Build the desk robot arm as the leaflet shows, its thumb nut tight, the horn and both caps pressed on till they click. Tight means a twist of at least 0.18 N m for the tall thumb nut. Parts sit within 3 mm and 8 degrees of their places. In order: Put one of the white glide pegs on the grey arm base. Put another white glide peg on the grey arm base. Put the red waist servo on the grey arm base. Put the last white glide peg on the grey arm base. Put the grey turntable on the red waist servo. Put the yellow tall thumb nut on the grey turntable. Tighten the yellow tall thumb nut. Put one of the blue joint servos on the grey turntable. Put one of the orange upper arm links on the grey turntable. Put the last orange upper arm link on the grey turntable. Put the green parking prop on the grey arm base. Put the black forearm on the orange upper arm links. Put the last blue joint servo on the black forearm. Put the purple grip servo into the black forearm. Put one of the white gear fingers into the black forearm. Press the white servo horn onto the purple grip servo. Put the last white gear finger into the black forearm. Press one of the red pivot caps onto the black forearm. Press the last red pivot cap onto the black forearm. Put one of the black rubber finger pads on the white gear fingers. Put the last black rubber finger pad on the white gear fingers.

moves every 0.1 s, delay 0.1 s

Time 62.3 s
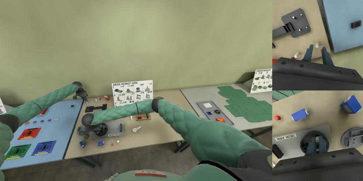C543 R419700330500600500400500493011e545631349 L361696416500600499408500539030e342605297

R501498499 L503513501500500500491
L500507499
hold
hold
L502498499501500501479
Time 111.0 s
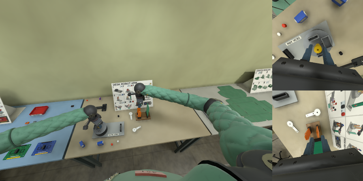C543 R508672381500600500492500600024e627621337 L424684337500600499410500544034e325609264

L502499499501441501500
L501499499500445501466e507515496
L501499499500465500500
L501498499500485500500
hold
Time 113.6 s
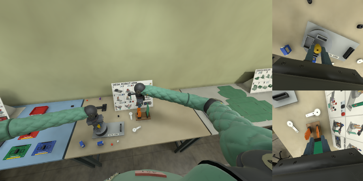C543 R508672381500600500492500600024e627621337 L422684339500600501598500518023e322595273

L502498498500559500500
L502498498500556500500
L501498498500536500500
L501498499500515500500
hold
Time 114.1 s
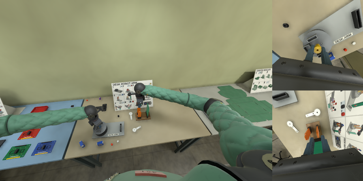C543 R508672381500600500492500600024e627620337 L423684340501600501579500439023e322589277

hold
L501498499499500500515
L501498499499500500511
hold
hold
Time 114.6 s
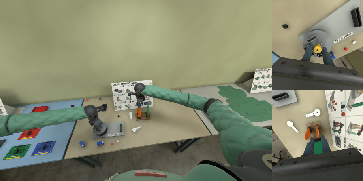C543 R508672381500600500492500600024e627620337 L423684340501600501578500438037e322589277

L501499499500496500500
L501499499500476500500
L501499499500455500500
L502499499500444500500
L502498500500441500500e503512497
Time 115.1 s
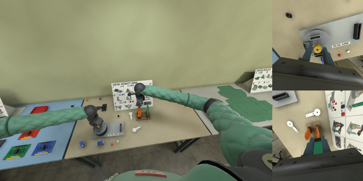C543 R508672381500600500492500600024e627621337 L422684340501600501597500475034e322591276

L502498500500441500500
L501499499500440501500
L501499498500441501500
L501498499500441500500
L501499499500442500500e503512497
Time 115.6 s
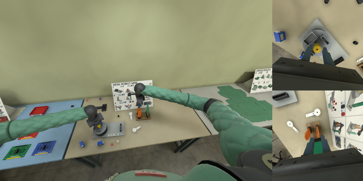C543 R508672381500600500492500600024e627621337 L422684338500600501570500572034e323597271

L501499499500442501500
L501499499500440501500
L501499499500440500500
L501499499500440500500
L501498499500441500500e505513496
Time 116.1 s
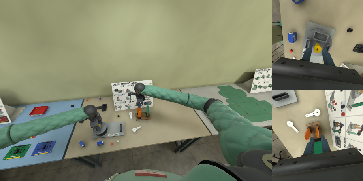C543 R508672381500600500492500600024e627620337 L423684337499600500474500597034e323603267

L501499499500440500500
L501499499500440500500
L501500498500441500500
L501499499500441501500
L501499499500442501500e506515496
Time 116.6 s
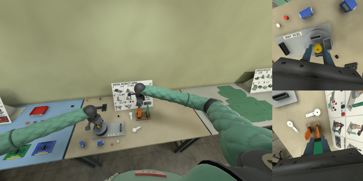C543 R508672381500600500492500600024e627621337 L424684337500600499403500525034e325611262

L502498499500445500466
L501498499500463500500
L501499499
hold
hold
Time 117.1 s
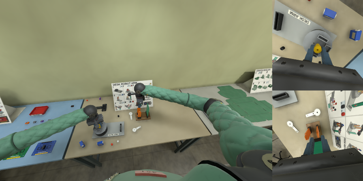C543 R508672381500600500492500600024e627621337 L425684338501600499407500463025e327616259

hold
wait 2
L501499500500523500500
L501498500500546500500
L501498500500558500500
L501498500501559501500e498486515
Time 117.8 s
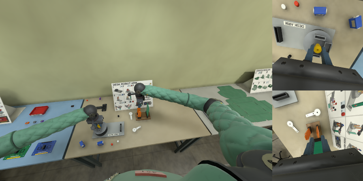C543 R508672381500600500492500600024e627621337 L424684338501600498400501502025e326614261

L501498500501560501500
L501498500500560500500
L501498500500560500500
L501498500501558500500e499486514
L501498500501559501500
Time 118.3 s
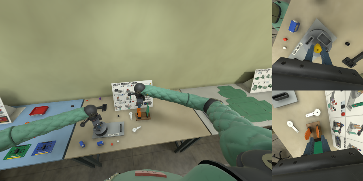C543 R508672381500600500492500600024e627621337 L423684337499600499453501588025e324607266

L501498500501560501500
L501498500501560500500
L502498500501559500500
L502498500501559500500
L502498499501559500500e500487513
